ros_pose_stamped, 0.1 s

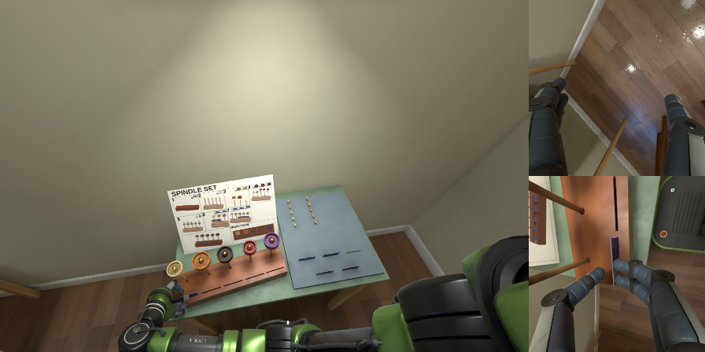R 307 245 902, 28 -18 -94, -95 -17 -25, 11, tips 0 -24 145, 12 4 144, -12 4 144. L 112 749 827, 30 29 -91, -71 -57 -42, 126, tips 0 75 145, 12 -74 147, -12 -74 147. Base. Head -9 49. Camera 108 -8 1717, 65 -10 -75, -15 -99 0
right_pose: {position: {x: 0.3068, y: 0.2449, z: 0.9024}, orientation: {x: -0.748, y: 0.642, z: -0.169, w: 0.022}}
right_gripper: {position: 0.0114}
right_thumb: {thumb_x: 0.0000, thumb_y: -0.0243, thumb_z: 0.1450}
right_index: {index_x: 0.0115, index_y: 0.0041, index_z: 0.1439}
right_middle: {middle_x: -0.0115, middle_y: 0.0043, middle_z: 0.1439}
left_pose: {position: {x: 0.1120, y: 0.7490, z: 0.8265}, orientation: {x: -0.883, y: 0.417, z: -0.075, w: 0.200}}
left_gripper: {position: 0.1261}
left_thumb: {thumb_x: 0.0000, thumb_y: 0.0752, thumb_z: 0.1454}
left_index: {index_x: 0.0115, index_y: -0.0741, index_z: 0.1465}
left_middle: {middle_x: -0.0115, middle_y: -0.0741, middle_z: 0.1465}
base: {forward: 0.0000, left: 0.0000, turn_left: 0.000}
head: {pan: -0.152, tilt: 0.850}

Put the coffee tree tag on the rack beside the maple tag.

right_pose: {position: {x: 0.2974, y: 0.2384, z: 0.9108}, orientation: {x: -0.746, y: 0.642, z: -0.177, w: 0.029}}
right_gripper: {position: 0.0117}
right_thumb: {thumb_x: 0.0000, thumb_y: -0.0241, thumb_z: 0.1456}
right_index: {index_x: 0.0115, index_y: 0.0043, index_z: 0.1439}
right_middle: {middle_x: -0.0115, middle_y: 0.0043, middle_z: 0.1437}
left_pose: {position: {x: 0.1120, y: 0.7492, z: 0.8263}, orientation: {x: -0.883, y: 0.417, z: -0.075, w: 0.200}}
